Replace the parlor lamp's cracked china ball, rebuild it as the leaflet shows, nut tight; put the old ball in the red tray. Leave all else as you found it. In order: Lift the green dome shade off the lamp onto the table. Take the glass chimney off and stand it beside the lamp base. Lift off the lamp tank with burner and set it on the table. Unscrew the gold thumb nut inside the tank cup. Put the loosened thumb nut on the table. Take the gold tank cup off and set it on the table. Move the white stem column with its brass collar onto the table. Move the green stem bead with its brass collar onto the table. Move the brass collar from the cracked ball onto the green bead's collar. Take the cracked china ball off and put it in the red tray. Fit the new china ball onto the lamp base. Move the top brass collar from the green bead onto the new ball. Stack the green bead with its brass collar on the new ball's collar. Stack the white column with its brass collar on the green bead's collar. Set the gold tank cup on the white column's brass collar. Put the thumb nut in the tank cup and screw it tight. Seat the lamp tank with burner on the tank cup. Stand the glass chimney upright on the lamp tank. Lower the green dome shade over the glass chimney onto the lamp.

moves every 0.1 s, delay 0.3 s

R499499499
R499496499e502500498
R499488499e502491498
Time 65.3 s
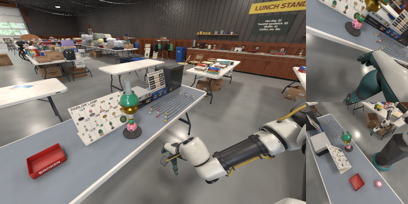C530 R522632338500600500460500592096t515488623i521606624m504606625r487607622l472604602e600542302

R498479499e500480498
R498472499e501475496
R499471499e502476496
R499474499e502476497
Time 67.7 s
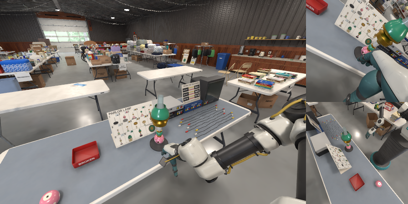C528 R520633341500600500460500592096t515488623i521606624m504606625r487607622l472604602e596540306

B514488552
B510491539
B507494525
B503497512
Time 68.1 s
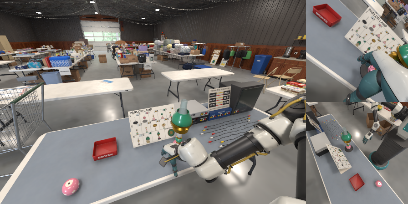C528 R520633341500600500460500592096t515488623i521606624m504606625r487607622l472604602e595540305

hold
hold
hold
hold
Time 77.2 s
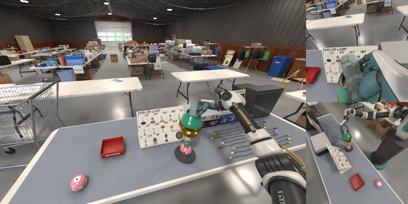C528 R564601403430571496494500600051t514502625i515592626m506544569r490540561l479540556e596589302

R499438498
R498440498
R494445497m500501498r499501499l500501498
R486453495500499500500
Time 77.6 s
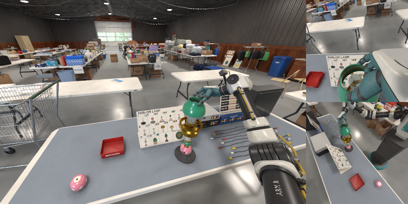C528 R564579403430571496494500600051t514502625i515592626m506544566r491540558l479540553e592583309

R472469490500498500500
R458483486500497500500t502521500r500501499
R448496484500497500500
R446505484500496500500
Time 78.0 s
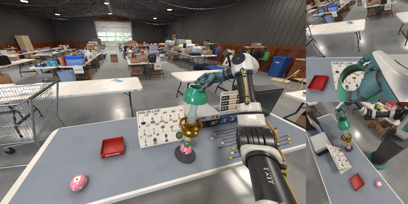C528 R560557402430571495493500600051t514502625i515592626m506545563r490541557l478542551e582575318

R447516484500496501500
R451526485500496501500
R457536487500496500500
R461542488500496500500
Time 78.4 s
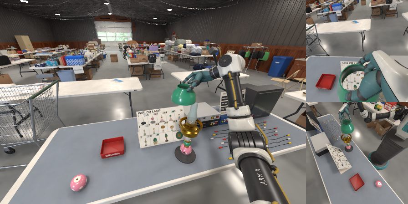C528 R544556397430571493490500599052t514502625i515592626m506545563r490542556l478542551e578580319

R463545489500496500500
R465546489500496501500
R466545489500496500500
R465546489500496500500
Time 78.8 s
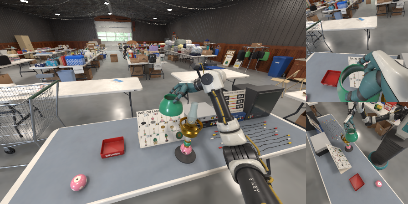C528 R524572392431571489484500599052t514502625i515592626m506545563r490542556l478542551e576592316

R465546489500496500500
R465546489500497500500
R465546489500497500500
R465546489500496500500
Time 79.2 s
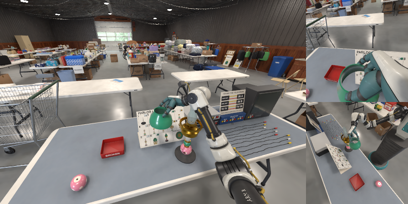C528 R511591388431571485479500598051t514502625i515592626m506545563r490542556l478542551e571606311

R465546489501496500500
R465546490501497500500
R465547489500497500500
R465545489500497500500
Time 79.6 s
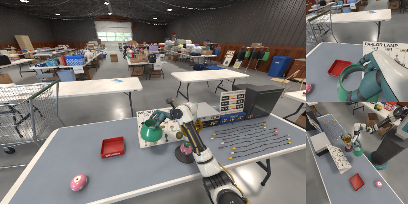C528 R499608385432571482475501597051t514502625i515592626m506545563r490542556l478542551e560618305

R466545489500496500500
R466545490500496500500
R466546490500497500500
R465546489500497500500
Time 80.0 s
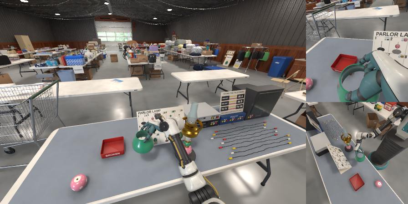C528 R484629381432571478470500595051t514502625i515592626m506545563r490542556l478542551e546628297

R465546489501497500500
R465545489501497500500
R466546489500497500500
R469545490500497499500
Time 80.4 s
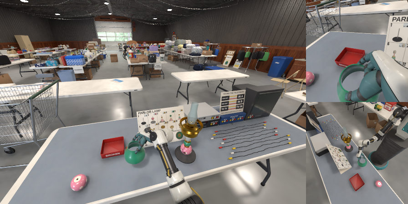C528 R471648377434570475465501594051t514502625i515592626m506545563r490542556l478542551e533632291

R477544493
R487540496501499500500
R495529498
R500518499
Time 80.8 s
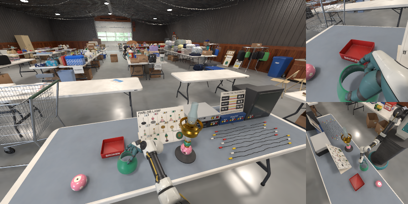C528 R458667373435571472461501592051t514502625i515592626m506545563r490542556l478542551e523633288

R501508499
hold
hold
Rt501515501i500485501r500501500
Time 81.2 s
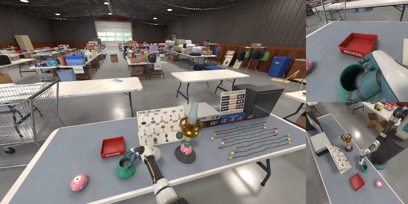C528 R456679373435570472460500592051t514502625i515592626m506545563r490542556l478542551e521631289

R500498499t500504500i500496500r500501500
R500497499t500499500i500501500r500499500
R502495500t500497500i500503500r500499500
R506488502t500495500i500505500m500500501
R512479504t500491499i500507499m500499505r500499502l500499501
R517466505500502500500i500506499m500500506r500499506l500498505
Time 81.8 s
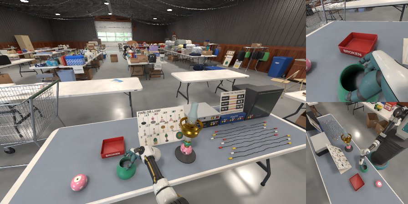C528 R456679373435571472460500592053t515501625i515594626m506545563r490543556l478542551e521631289

R520454506500505500500m500500506r500499505l500499504
R520446504500509500500m500500506l501499506
R518443501500512501500m500499505r500500502
R516441500500514501500r500500502l501499504
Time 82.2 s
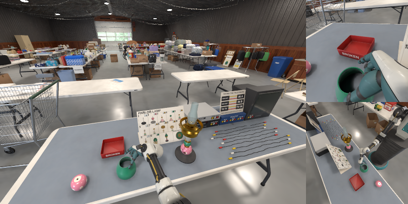C528 R460672375435570473461500592066t515492624i515602625m506544567r490541559l478540552e524632289

R516441501500514501500i500502499r500500502l500500502
R516441501501514501500t500499500r500500502
R516440501501514500500r500500502
R515441500500514500500r500500502
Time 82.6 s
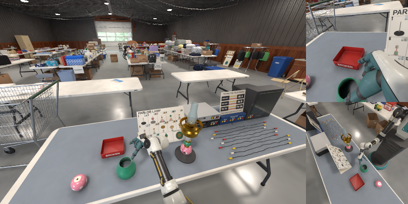C528 R468650377431570483476499597067t515491624i515601625m506543574r490540563l479539558e528635285

R515440500500514501500
R515440500500514501500
R515440501500514501500
R515440501501514500500
